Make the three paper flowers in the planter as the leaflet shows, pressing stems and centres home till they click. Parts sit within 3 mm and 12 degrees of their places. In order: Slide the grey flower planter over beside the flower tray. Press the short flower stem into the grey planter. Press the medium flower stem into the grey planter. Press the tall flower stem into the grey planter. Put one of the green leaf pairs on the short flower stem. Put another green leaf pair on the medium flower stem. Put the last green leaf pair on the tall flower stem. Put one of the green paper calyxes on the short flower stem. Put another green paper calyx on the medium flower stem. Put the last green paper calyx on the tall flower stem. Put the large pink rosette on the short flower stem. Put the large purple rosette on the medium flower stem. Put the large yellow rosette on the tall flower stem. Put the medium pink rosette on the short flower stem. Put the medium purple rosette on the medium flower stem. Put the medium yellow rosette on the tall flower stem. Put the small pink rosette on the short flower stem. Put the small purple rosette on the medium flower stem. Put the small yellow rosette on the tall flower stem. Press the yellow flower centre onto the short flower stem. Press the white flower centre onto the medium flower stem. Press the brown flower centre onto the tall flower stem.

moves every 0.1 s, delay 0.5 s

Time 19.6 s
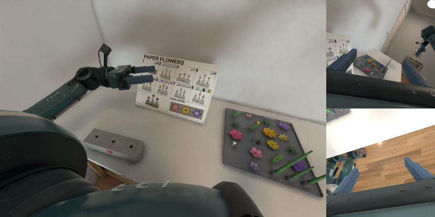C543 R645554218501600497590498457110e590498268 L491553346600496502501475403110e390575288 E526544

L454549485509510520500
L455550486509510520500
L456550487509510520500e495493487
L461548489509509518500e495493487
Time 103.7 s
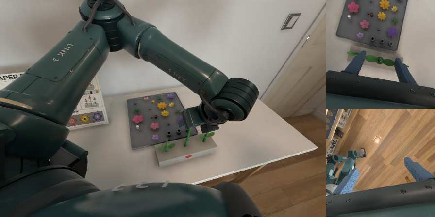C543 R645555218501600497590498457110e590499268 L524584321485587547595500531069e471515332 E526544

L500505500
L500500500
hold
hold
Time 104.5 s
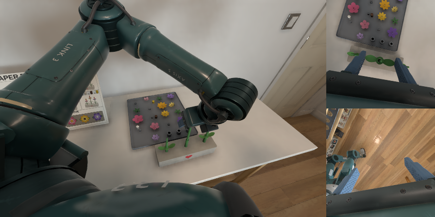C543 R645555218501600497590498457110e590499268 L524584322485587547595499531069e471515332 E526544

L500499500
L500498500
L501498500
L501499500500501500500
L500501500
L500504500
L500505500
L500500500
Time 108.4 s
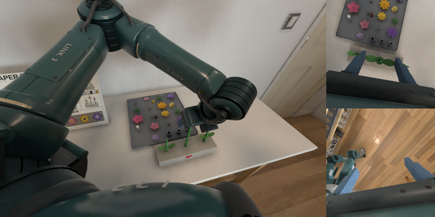C543 R645555218501600497590498457110e590499268 L524584322486587547595499531069e470515332 E526544

hold
hold
hold
L500499499
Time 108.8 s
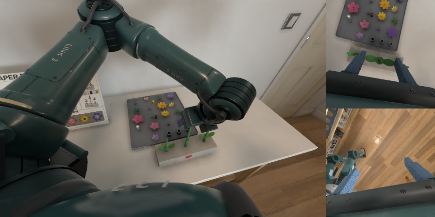C543 R645555218501600497590498457110e590499268 L524584322486587547595499531069e470515332 E526544

L500498499
L501498500500500501500
L503500500
L503502500
L501504500
L500504500
L500500500
hold
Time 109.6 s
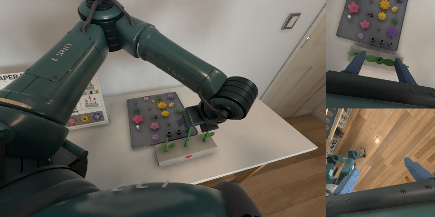C543 R645555218501600497590498457110e590499268 L524584322485587547595499531069e470515332 E526544

hold
hold
hold
hold
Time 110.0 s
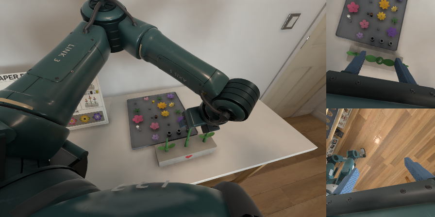C543 R645555218501600497590498457110e590499268 L525584322485587547595499531069e472516332 E526544

hold
L499499500
L499498500
L498498501500501500500
L497499501
L498502501
L500505500
L500505500
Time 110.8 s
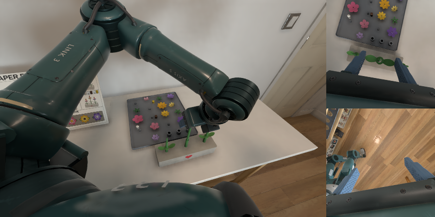C543 R645555218501600497590498457110e590499268 L524584321485587547595500531069e471515332 E526544

L500500500
hold
hold
hold
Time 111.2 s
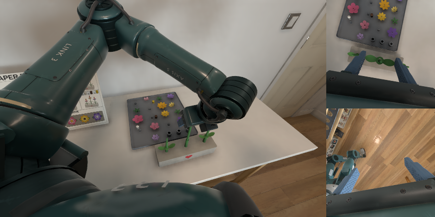C543 R645555218501600497590498457110e590499268 L524584322486587547595500530069e470515332 E526544

hold
hold
hold
L500499500
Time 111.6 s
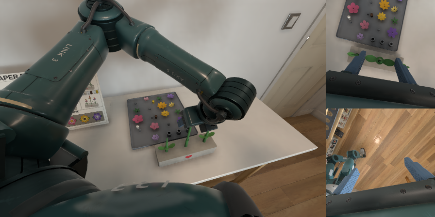C543 R645555218501600497590498457110e590499268 L524584322486587547595500530069e470515332 E526544

L500498499
L502499499
L503500498
L502503499
L501505500
L500504500
L500500500
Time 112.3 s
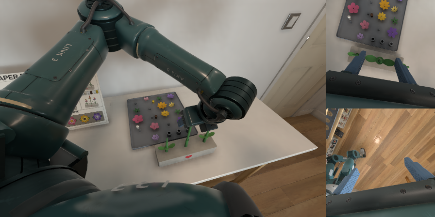C543 R645555218501600497590498457110e590499268 L524584322486587547595500530069e470515332 E526544

hold
hold
hold
hold
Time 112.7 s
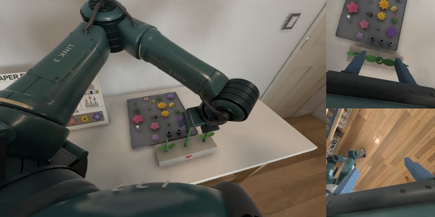C543 R645555218501600497590498457110e590499268 L525584321486587547595499530069e471516332 E526544

hold
hold
L500498500
L499498501
L499499502500499500500
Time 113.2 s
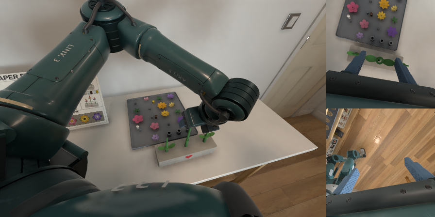C543 R645555218501600497590498457110e590499268 L524584321486587547595500530069e471516332 E526544

L499501502
L499503501
L500505500
hold
L500500500
hold
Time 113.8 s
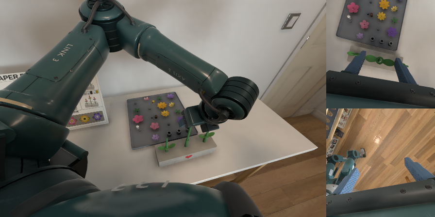C543 R645555218501600497590498457110e590499268 L524584322485587547595500531069e471515332 E526544

hold
hold
hold
hold
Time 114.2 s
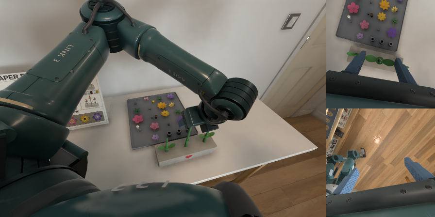C543 R645555218501600497590498457110e590499268 L524584322485587547595499531069e471516332 E526544

L500499500
L500498500
L500498499
L499499498
L499501498501501500500
L500504499
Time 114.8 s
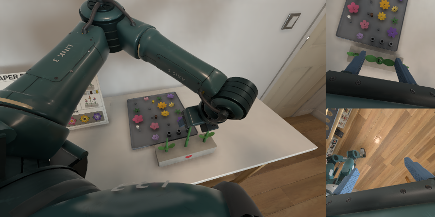C543 R645555218501600497590498457110e590499268 L524584322485587546595500531069e471516332 E526544

L500505500
L500500500
hold
hold
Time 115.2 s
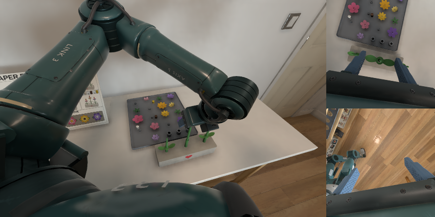C543 R645555218501600497590498457110e590499268 L524584321485587547595500531069e471515332 E526544

hold
hold
hold
hold
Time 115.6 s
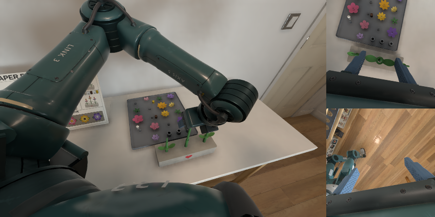C543 R645555218501600497590498457110e590499268 L524584321486587548595499530069e471516332 E526544

hold
L500501500
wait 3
L500501501
hold
hold
L501501501
hold
L500502500
L500502499
hold
L500501500
hold
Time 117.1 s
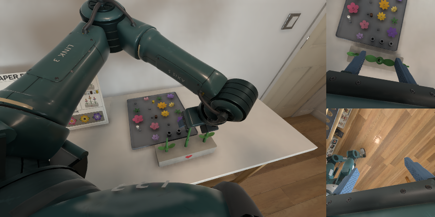C543 R645555218501600497590498457110e590499268 L524584322486587547595499530069e471516332 E526544

hold
L500501500
L500509500
L500519500
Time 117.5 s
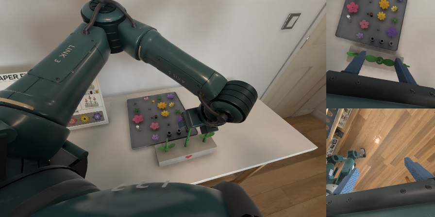C543 R645555218501600497590498457110e590499268 L524585321486587547595499530069e471516332 E526544

L500525500
L500528500499500500500
L500529500
L500528499
L500523500
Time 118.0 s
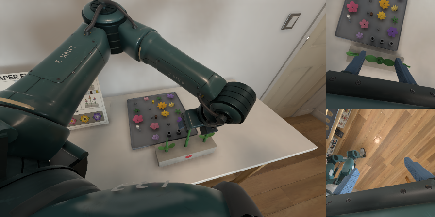C543 R645555218501600497590498457110e590499268 L524587321485587547595500530069e472517332 E526544

L500516500500500499514
L500508500500500499513
hold
hold
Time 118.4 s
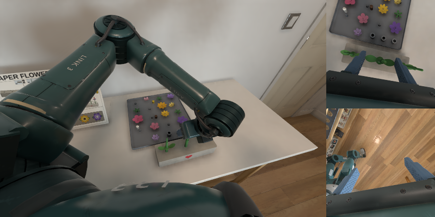C543 R645555218501600497590498457110e590499268 L524599322485587547595500530069e474524333 E526544

L500500500
hold
hold
L501486499
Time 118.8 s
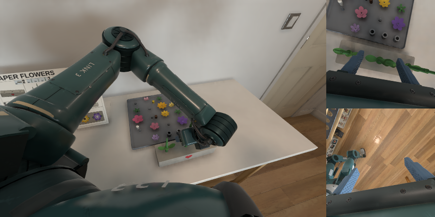C543 R645555218501600497590498457110e590499268 L524606321486587547595499530082e475529334 E526544

L503473502500502500500
L503469519500509500500
L502472540500517500470e466477503
L500482554500521500500
L498495558500522500500
L498505558500523500500
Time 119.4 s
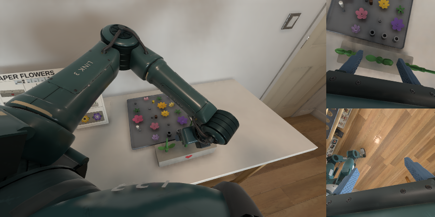C543 R645555218501600497590498457110e590499268 L524602321486587547595499530082e475528333 E526544

L498513557500523500500
L498521555500523500500
L498528552500523500500e481518502
L499534547501523500500e488519502
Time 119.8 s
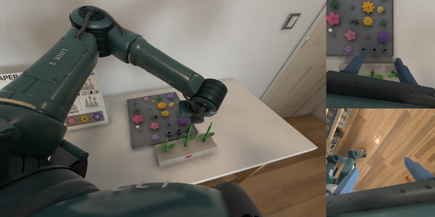C543 R645555218501600497590498457110e590498268 L525592340498587549600499505067e462519335 E526544

L499539541501522499500e493522502
L499541531500519499500
L499539521500515500500
L500532510500509500500
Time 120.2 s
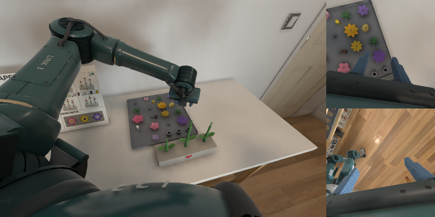C543 R645555218501600497590498457110e590499268 L524599364514588546596499471052e447525336 E526544

L500523503500504500500
L501511500
hold
hold
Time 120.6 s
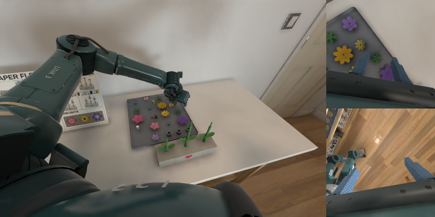C543 R645555218501600497590498457110e590499268 L523615381528587540583499444052e444534337 E526544

hold
L500506500
L500511500
L500513501501500499500
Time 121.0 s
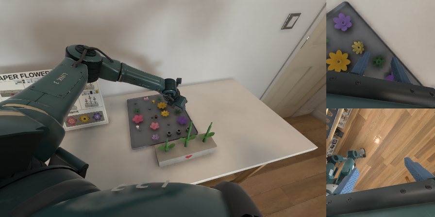C543 R645555218501600497590498457110e590498268 L523623383530588538579499439052e445540337 E526544

L500512501
L500510501
L500508500
L501505500
L501503500
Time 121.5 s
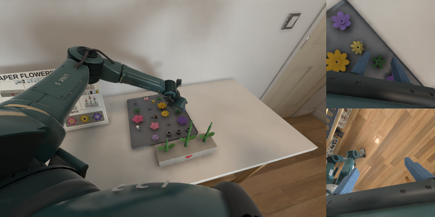C543 R645555218501600497590498457110e590499268 L523626383530588538579500439052e446541337 E526544

hold
hold
L500500500500500500483
hold
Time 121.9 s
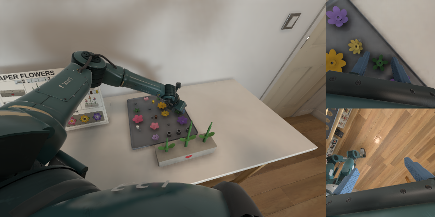C543 R645555218501600497590498457110e590499268 L523630383531587539579499439052e446544337 E526544

hold
hold
hold
L500497500
